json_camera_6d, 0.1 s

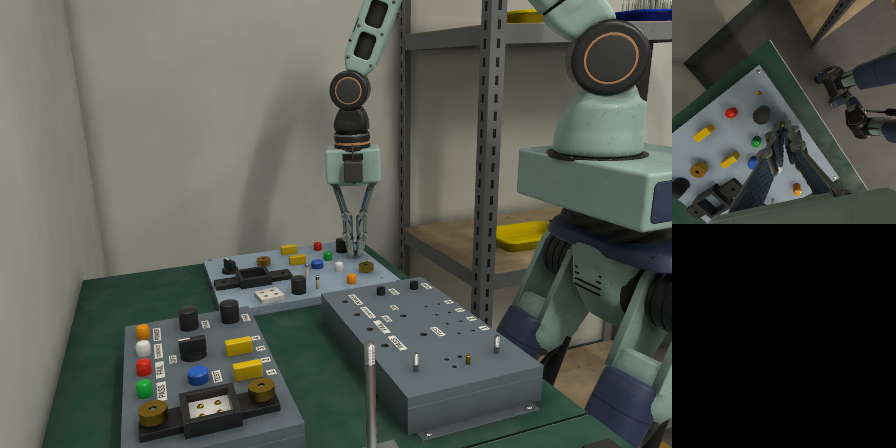R 36 39 1034, 4 96 28, 100 -3 -3, 3. Base. Camera 348, -3 -96 -28
{"arm": {"position": [0.036, 0.039, 1.034], "rotation": [0.016, -0.281, 0.960, 0.999, -0.032, -0.026], "gripper": 0.003}, "base": [0.000, 0.000, 0.000]}

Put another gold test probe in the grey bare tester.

{"arm": {"position": [0.036, 0.034, 1.033], "rotation": [0.016, -0.281, 0.960, 0.999, -0.033, -0.027], "gripper": 0.000}, "base": [0.000, 0.000, 0.000]}
